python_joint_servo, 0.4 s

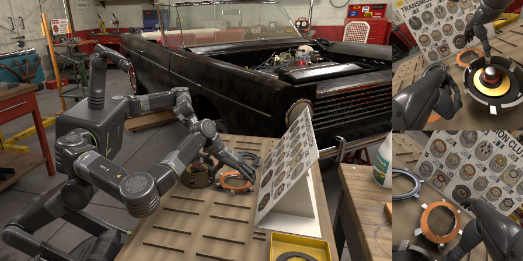R joints 95 34 -70 100 -126 87 -114, 608 -118 67, 0 8 -100, 100 -8 -1, 96, tips 15 -25 116, 22 118 116, 4 119 118, -13 119 114, -28 114 95. L joints 102 41 -84 123 61 -69 82, 490 36 55, -5 -30 -95, -98 18 0, 0, tips 17 -40 106, 19 -50 107, 7 -44 68, -10 -41 60, -21 -41 55. Torso joints 146. Base. Camera 589 -1014 642, -11 91 -40, 99 11 -3
right.servo_j([1.650, 0.597, -1.216, 1.737, -2.205, 1.523, -1.997])
right.gripper.move(0.096)
right.move_thumb(0.015, -0.025, 0.116)
right.move_index(0.022, 0.118, 0.116)
right.move_middle(0.004, 0.119, 0.118)
right.move_ring(-0.013, 0.119, 0.114)
right.move_little(-0.028, 0.114, 0.095)
left.servo_j([1.782, 0.714, -1.464, 2.138, 1.057, -1.207, 1.430])
left.gripper.move(0.000)
left.move_thumb(0.017, -0.040, 0.106)
left.move_index(0.019, -0.050, 0.107)
left.move_middle(0.007, -0.044, 0.068)
left.move_ring(-0.010, -0.041, 0.060)
left.move_little(-0.021, -0.041, 0.055)
torso.move(0.146)
base.move(0.000, 0.000, 0.000)

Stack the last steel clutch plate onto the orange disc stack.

right.servo_j([1.606, 0.789, -1.156, 1.928, -2.162, 1.517, -1.914])
right.move_thumb(0.015, -0.024, 0.116)
right.move_little(-0.028, 0.115, 0.094)
left.move_thumb(0.018, -0.042, 0.105)
left.move_index(0.020, -0.048, 0.106)
left.move_middle(0.007, -0.044, 0.069)
left.move_ring(-0.010, -0.041, 0.061)
left.move_little(-0.021, -0.040, 0.055)
